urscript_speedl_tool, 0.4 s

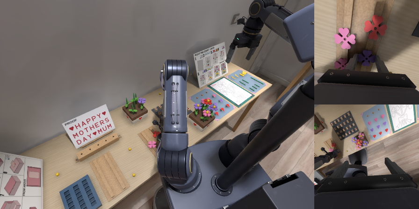R 419 402 710, 0 100 0, 95 0 30, 110. L 87 903 521, 0 100 0, 70 0 71, 52. Base. Camera 924, 3 73 69, 100 -4 0

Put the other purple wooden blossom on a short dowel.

speedl(in_tool([0.000, 0.000, 0.000, 0.00, 0.00, 0.00]), a=5) # right
rq_move(0) # right
speedl(in_tool([0.030, 0.000, -0.073, -0.02, -0.01, 0.02]), a=5) # left
rq_move(148) # left
set_base([0.000, 0.000, 0.000])
